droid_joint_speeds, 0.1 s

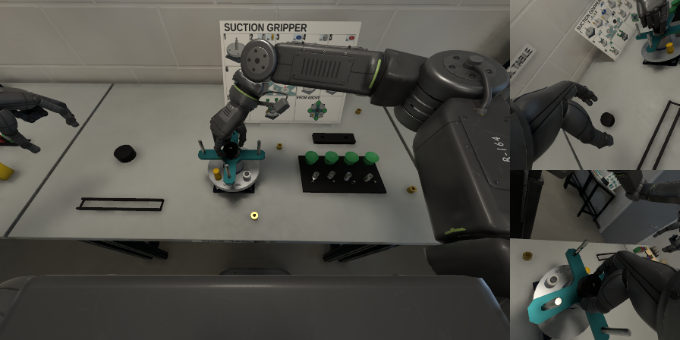R joints 94 19 -94 92 125 -66 -60, 419 61 129, 0 0 -100, -58 82 0, 28, tips 12 11 104, 13 67 105, 5 37 62, -8 34 56, -18 32 50. L joints 125 103 -99 121 100 -78 -4, 381 400 222, 0 0 -100, -91 42 0, 64, tips 12 -1 105, 20 -78 105, 5 -78 105, -9 -34 56, -18 -33 50. Torso joints 687. Base. Head 0 57. Camera 123 2 494, 54 0 -84, 0 -100 0

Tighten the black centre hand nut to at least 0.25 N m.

[-0.03, 0.06, 0.02, 0.03, -0.02, 0.09, 0.02, 0.73, 0.000, 0.020, 0.000, 0.000, -0.020, 0.000, 0.000, 0.000, 0.000, 0.000, 0.000, 0.000, 0.000, 0.000, 0.000, 0.00, 0.00, 0.00, 0.00, 0.00, 0.00, 0.00, 0.20, 0.000, 0.000, 0.000, 0.000, 0.000, 0.000, 0.000, 0.000, 0.000, 0.000, 0.000, 0.000, 0.000, 0.000, 0.000, 0.000, 0.000, 0.000, 0.00, 0.00, 0.00]
